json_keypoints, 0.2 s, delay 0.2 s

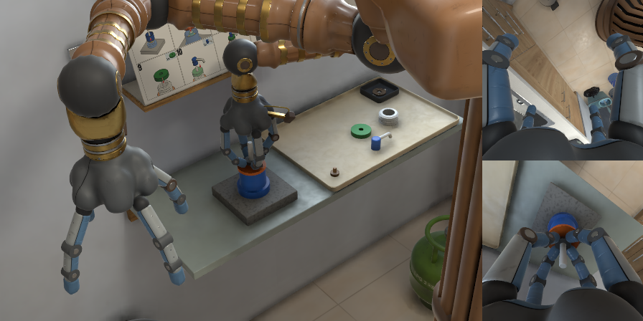R 447 434 127, 0 -1 -100, -14 99 -1, 24, tips 0 -21 178, 23 -1 178, 1 22 177, -21 0 177. L -65 728 400, 0 0 -100, 57 -82 0, 195, tips 0 110 179, 110 0 179, 0 -110 179, -110 0 179. Camera -844 660 1107, 79 -12 -60, -21 -97 -8
{"right": {"points": [447.4, 434.6, 246.5, 450.3, 412.0, 126.6, 444.2, 455.7, 126.4], "thumb": [0.0, -21.5, 177.7], "index": [22.6, -0.8, 177.6], "middle": [1.2, 22.3, 177.4], "ring": [-21.1, 0.3, 177.1]}, "left": {"points": [-64.2, 728.1, 520.0, -3.2, 639.9, 399.5, -126.1, 816.8, 400.4], "thumb": [0.0, 109.8, 178.8], "index": [109.8, 0.0, 178.8], "middle": [0.0, -109.9, 178.8], "ring": [-109.8, 0.0, 178.8]}}

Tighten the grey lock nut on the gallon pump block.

{"right": {"points": [447.4, 435.3, 248.4, 438.2, 423.0, 128.5, 455.6, 446.7, 128.3], "thumb": [0.0, -6.6, 169.5], "index": [-1.4, 2.2, 163.6], "middle": [-1.8, -0.7, 163.4], "ring": [0.3, -0.8, 164.3]}, "left": {"points": [-64.3, 728.3, 520.0, -3.3, 640.1, 399.6, -126.1, 817.1, 400.4]}}
